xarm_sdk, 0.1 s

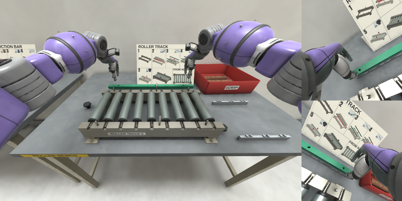R 755 -212 956, -1 0 -100, 100 2 -1, 27, tips 15 18 125, 15 75 125, 7 44 74, -10 41 66. L 771 209 933, -1 0 -100, -100 -1 1, 26, tips 15 -18 124, 15 -76 125, 7 -43 74, -10 -40 66. Base. Head 0 39. Camera 203 0 1202, 78 0 -63, 0 -100 0
right.set_servo_cartesian([755.3, -211.8, 955.7, -179.6, -0.1, 91.3])
right.set_gripper_position(236)
right.move_thumb(14.8, 18.0, 124.5)
right.move_index(15.0, 75.5, 125.1)
right.move_middle(6.7, 43.9, 73.6)
right.move_ring(-9.8, 40.6, 65.6)
left.set_servo_cartesian([770.7, 209.4, 932.9, 179.5, -0.2, -89.7])
left.set_gripper_position(231)
left.move_thumb(14.9, -18.4, 124.4)
left.move_index(15.1, -75.7, 125.0)
left.move_middle(6.5, -43.3, 74.1)
left.move_ring(-10.2, -40.3, 66.1)
base.move(0.0, 0.0, 0.0)
head.move(0.0, 38.9)

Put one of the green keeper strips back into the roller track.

right.set_servo_cartesian([773.4, -211.3, 925.9, -180.1, 0.1, 90.7])
right.set_gripper_position(231)
right.move_thumb(14.8, 18.2, 124.5)
right.move_index(14.2, 75.3, 125.9)
right.move_middle(6.7, 43.5, 72.9)
right.move_ring(-9.7, 40.5, 65.0)
left.set_servo_cartesian([772.3, 209.3, 910.6, 179.7, -0.1, -89.7])
left.set_gripper_position(234)
left.move_thumb(14.9, -18.5, 124.4)
left.move_middle(6.5, -43.3, 74.2)
left.move_ring(-10.2, -40.3, 65.6)
base.move(0.1, 0.0, 0.0)
